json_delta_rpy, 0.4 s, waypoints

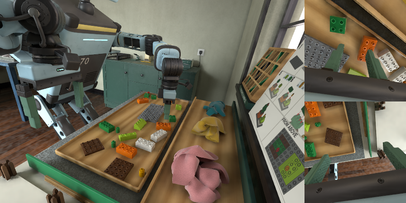R 395 -409 189, 0 0 -100, 1 -100 0, 110. L 576 -51 64, 0 0 -100, 33 -94 0, 46. Base. Camera 721 -639 373, -32 86 -39, 93 37 7

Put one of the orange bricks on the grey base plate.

{"right": {"position": {"x": -0.5, "y": -0.3, "z": -0.1}, "rotation": {"roll": 0.5, "pitch": 0.2, "yaw": -0.8}}, "left": {"position": {"x": 0.6, "y": -9.0, "z": -3.8}, "rotation": {"roll": -0.1, "pitch": 0.2, "yaw": -0.1}, "grip": 0.34}, "base": {"forward": -0.1, "left": 0.0, "turn_left": 0.0}}
